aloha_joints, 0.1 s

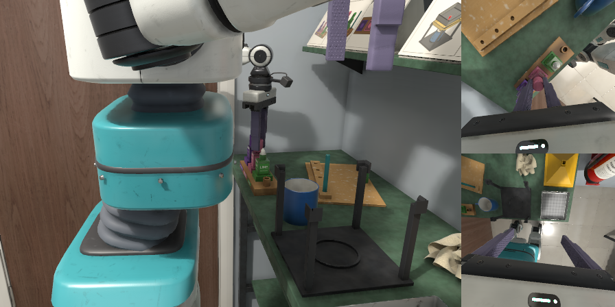R joints 103 32 -58 122 -57 115 -79, 277 -127 400, 0 0 -100, 0 -100 0, 128. L joints -54 63 47 125 72 -91 -20, 248 470 104, -1 0 -100, -55 -83 0, 26. Torso joints 405. Base. Camera 101 -575 427, 6 95 -32, 100 -6 1
[-0.951, 1.099, 0.828, 2.185, 1.255, -1.590, -0.341, 0.21, 1.799, 0.559, -1.004, 2.133, -0.992, 2.011, -1.377, 1.00, 0.405, 0.000, 0.000, 0.000]

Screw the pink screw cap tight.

[-0.968, 1.101, 0.833, 2.185, 1.254, -1.571, -0.549, 0.14, 1.799, 0.557, -1.005, 2.131, -0.993, 2.012, -1.378, 1.00, 0.405, 0.000, 0.000, 0.000]
